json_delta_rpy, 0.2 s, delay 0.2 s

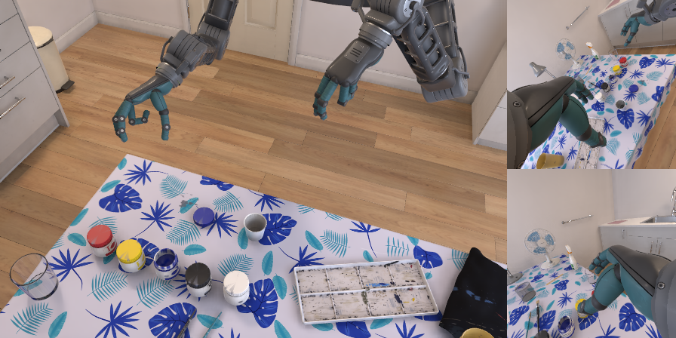R 681 -247 307, 67 30 -68, 54 -83 16, 72, tips 15 3 124, 24 90 125, 6 90 125, -10 40 66. L 524 137 393, 1 1 -100, -88 48 -1, 80, tips 15 1 124, 24 -94 126, 6 -94 125, -10 -40 66. Base. Camera 1212 184 919, -64 -21 -74, -34 94 2

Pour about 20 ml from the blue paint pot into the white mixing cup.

{"right": {"position": {"x": 25.0, "y": 23.7, "z": -1.9}, "rotation": {"roll": 5.7, "pitch": -4.4, "yaw": -7.3}}, "left": {"position": {"x": 4.3, "y": 20.4, "z": 4.7}, "rotation": {"roll": 0.2, "pitch": -0.1, "yaw": -3.7}, "grip": 0.84}}
